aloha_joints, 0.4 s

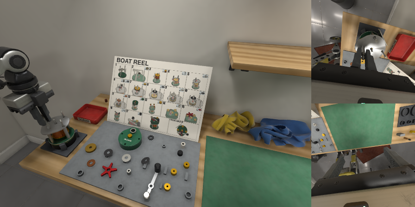R joints 132 64 -98 100 -66 115 -140, 370 -330 362, 0 0 -100, 0 -100 0, 110. L joints 105 78 -109 90 93 -86 97, 416 474 136, 0 0 -100, 100 -7 0, 11. Torso joints 418. Base. Head 13 36. Camera 125 20 481, 79 18 -58, 23 -97 0
[1.840, 1.361, -1.895, 1.566, 1.625, -1.508, 1.694, 0.10, 2.298, 1.123, -1.715, 1.751, -1.149, 2.011, -2.441, 1.00, 0.418, 0.000, 0.000, 0.000, 0.229, 0.621]

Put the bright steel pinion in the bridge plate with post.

[1.841, 1.362, -1.894, 1.567, 1.624, -1.510, 1.694, 0.22, 2.298, 1.123, -1.715, 1.751, -1.149, 2.011, -2.441, 1.00, 0.418, 0.000, 0.000, 0.000, 0.228, 0.621]
